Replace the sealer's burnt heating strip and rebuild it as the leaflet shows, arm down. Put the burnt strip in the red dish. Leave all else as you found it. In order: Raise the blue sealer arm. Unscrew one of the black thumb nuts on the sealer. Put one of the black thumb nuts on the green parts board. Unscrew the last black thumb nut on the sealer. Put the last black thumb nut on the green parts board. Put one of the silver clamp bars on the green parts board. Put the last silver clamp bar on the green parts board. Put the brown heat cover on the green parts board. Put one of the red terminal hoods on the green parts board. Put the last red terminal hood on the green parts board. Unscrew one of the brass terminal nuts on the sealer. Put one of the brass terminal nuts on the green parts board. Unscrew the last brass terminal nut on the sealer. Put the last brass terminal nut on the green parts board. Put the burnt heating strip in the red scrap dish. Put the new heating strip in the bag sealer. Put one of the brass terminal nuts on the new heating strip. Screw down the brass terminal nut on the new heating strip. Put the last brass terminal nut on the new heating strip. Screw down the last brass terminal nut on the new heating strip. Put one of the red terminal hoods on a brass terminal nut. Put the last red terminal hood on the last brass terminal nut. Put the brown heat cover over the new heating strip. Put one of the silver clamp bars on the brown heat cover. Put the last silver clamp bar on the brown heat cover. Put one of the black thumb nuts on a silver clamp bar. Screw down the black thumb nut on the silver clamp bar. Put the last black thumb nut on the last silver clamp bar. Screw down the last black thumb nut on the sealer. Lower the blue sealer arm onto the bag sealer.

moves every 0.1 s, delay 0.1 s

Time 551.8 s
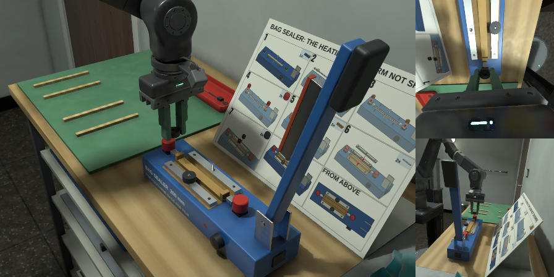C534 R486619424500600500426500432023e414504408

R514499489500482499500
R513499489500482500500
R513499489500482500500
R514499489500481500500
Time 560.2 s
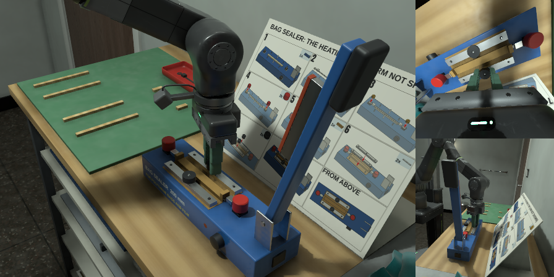C534 R503628411500600500489500599023e429514405

R500501500500553500500
R500501499500553500500
R500501499500553500500
R500501499500553500500
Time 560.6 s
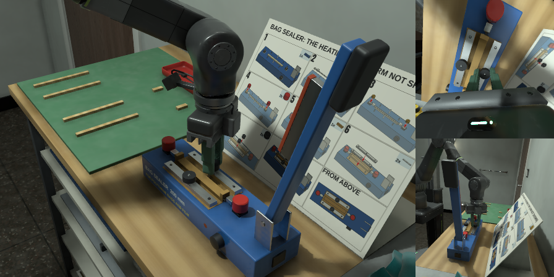C534 R503628411500600500561500579023e429514405

R500500499500553500500
R500500499500553500500
R500500499500553500500
R500500499500553500500
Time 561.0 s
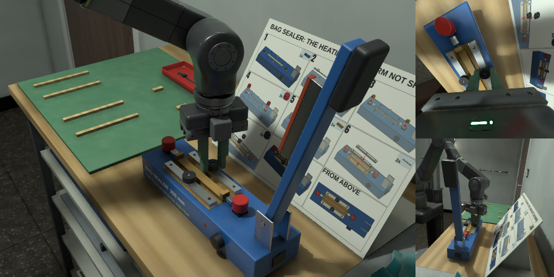C534 R504628412500600500599500513023e429514405

R500500499500552500500
R499500499500552500500
R499500499500550500500
R499500499500538500500
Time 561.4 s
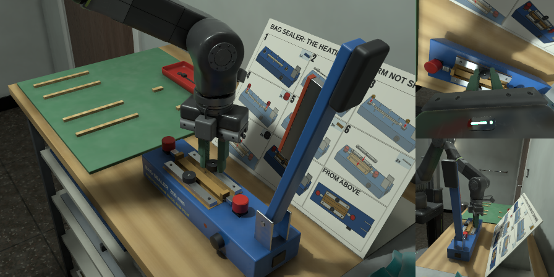C534 R504628411500600500580500440023e429514405

R499500499500525500500
R499500499500514500500
R499500499500507500500
R499500499500503500500
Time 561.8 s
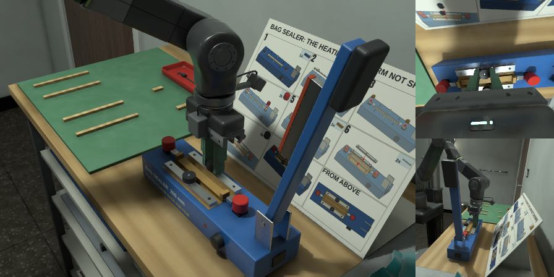C534 R504628411500600500556500417023e429514405

hold
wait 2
R499500499500500500515
R499500499500500500508
hold
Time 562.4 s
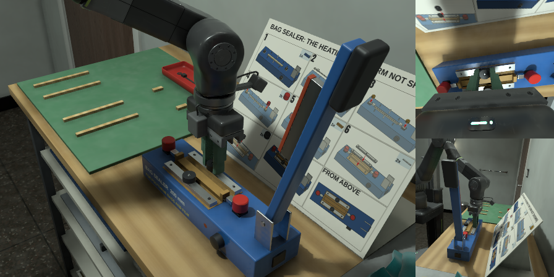C534 R504628411500600500554500416027e429514405

hold
hold
hold
R499499500500498500500
R499499500500490500500
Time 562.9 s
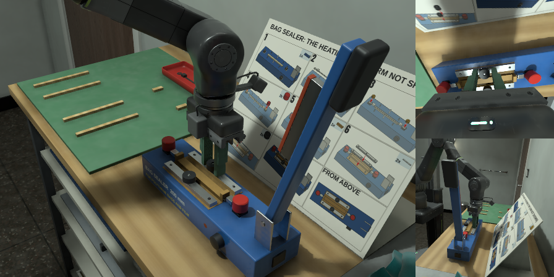C534 R504628411500600500555500417031e429514405

R499499500500480500500
R499499500500466500500
R499500499500454500500
R499500499500449500500
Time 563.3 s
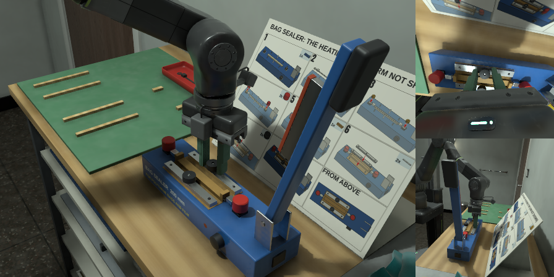C534 R504628411500600500587500451031e429514405

R499499499500448500500
R499499500500447500500
R499499500500447500500
R499499500500448500500
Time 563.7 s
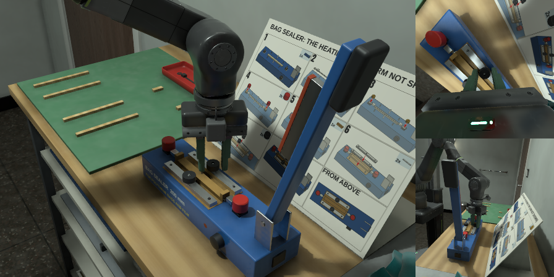C534 R504628411500600500596500527031e429514405

R500499500500448500500
R500500499500448500500
R499500499500448500500
R499499499500447500500
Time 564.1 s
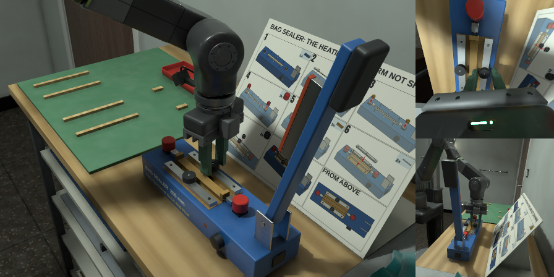C534 R504628411500600500551500586031e429514405

R499499500500447500500
R499499500500448500500
R499500500500448500500
R499499500500448500500
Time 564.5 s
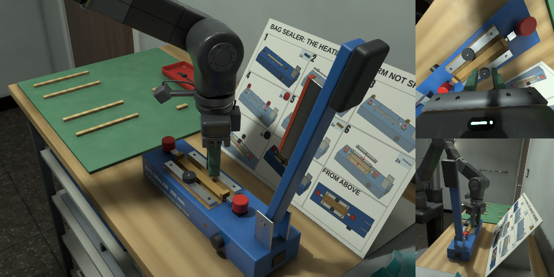C534 R504628411500600500475500597031e429514405

R499499499500448500500
R499499499500447500500
R499500499500447500500
R499500500500448500500
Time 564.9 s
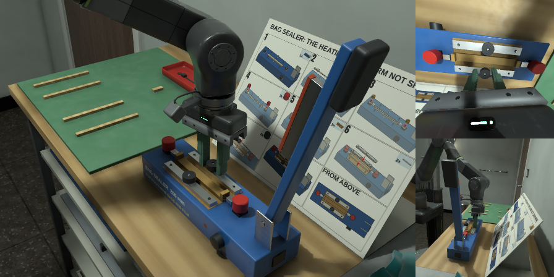C534 R504628411500600500414500551031e429514405

R499499500500448500500
R499499500500447500500
R499499499500447500500
R499500499500448500500
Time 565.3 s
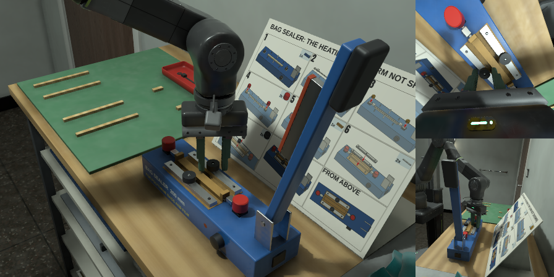C534 R503628411500600500403500476031e429514405

R499499499500448500500
R499499500500448500500
R499499500500448499500
R500500500501447500500
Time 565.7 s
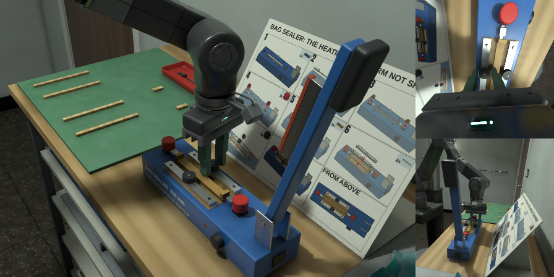C534 R503628411500600500447500415031e429514405

R499499500500450500500
R499499500500462500500
R499499500500475500500
R500500499500488500500
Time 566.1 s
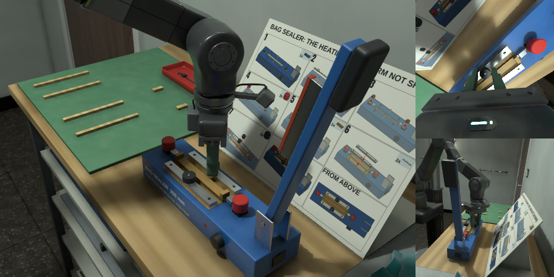C534 R503628411500600500502500400031e429514405

hold
hold
R499499500501500500469
hold
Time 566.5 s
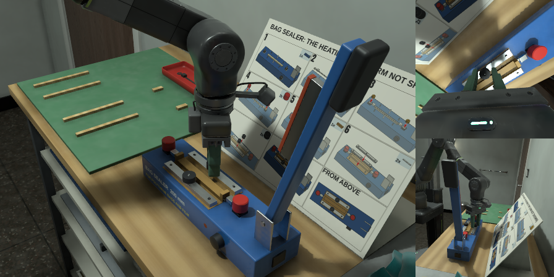C534 R504628411500600500505500400031e429515405

hold
hold
hold
hold
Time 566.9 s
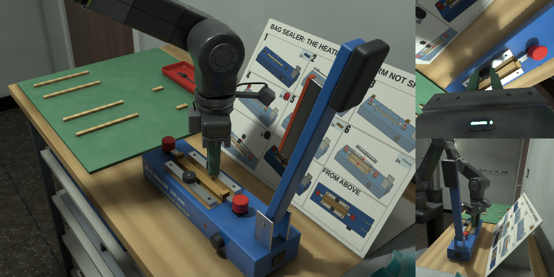C534 R504628411500600501505501400023e429515404

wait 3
R499500500499501500500
R499500500499510500500
R499500500500521500500
R499500500500534500500
R499500500500545500500
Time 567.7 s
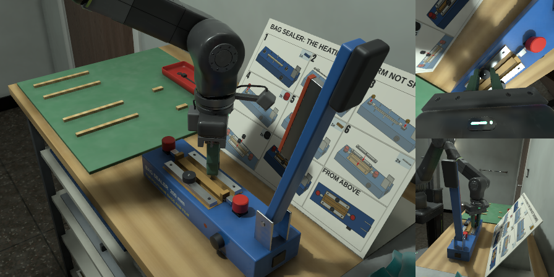C534 R504628411500600500476500403023e429515405

R499500500500551500500
R499500500499552500500
R499500500499552500500
R499500500500552500500
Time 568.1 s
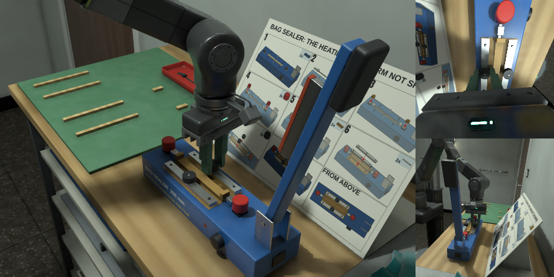C534 R504628411500600500416500446023e429514405

R499499500500552500500
R499499500500552500500
R499499500500553500500
R499499500500553500500
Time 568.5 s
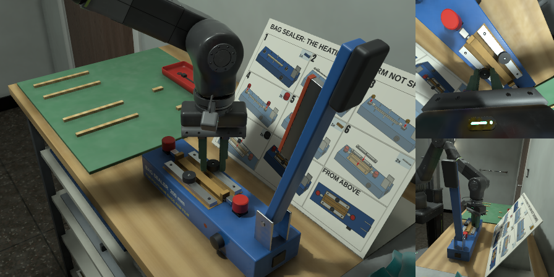C534 R504628411500600500402500521023e429514405

R500500500500552500500
R500500500500552500500
R500500500500552500500
R500500500500552500500
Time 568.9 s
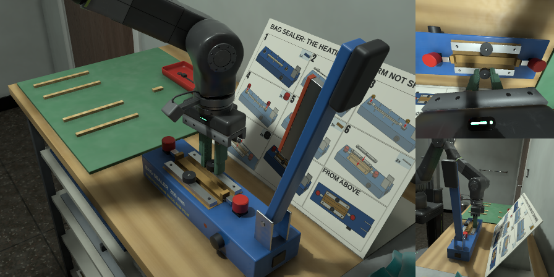C534 R503628411500600500444500583023e429514405

R500500500500552500500
R500500500500552500500
R500499500500552500500
R500499500500552500500
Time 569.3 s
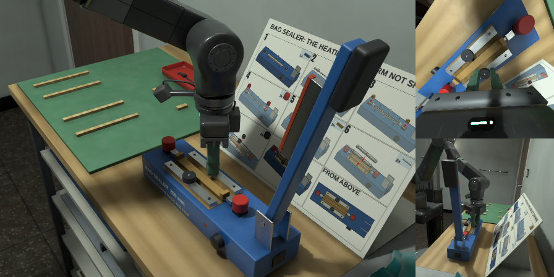C534 R504628411500600500518500598023e429515405

R500499500500552500500
R500499499500552500500
R500499499500552500500
R500499499500553500500
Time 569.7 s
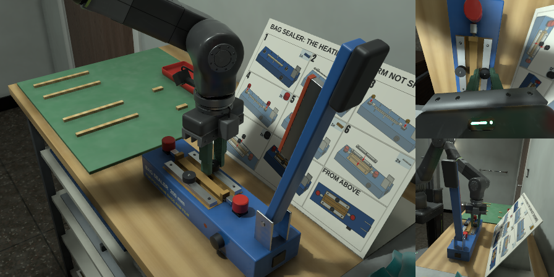C534 R504628411500600500581500558023e429514405

R500499499500553500500
R500499499500552500500
R500499499500552500500
R499499499500552500500
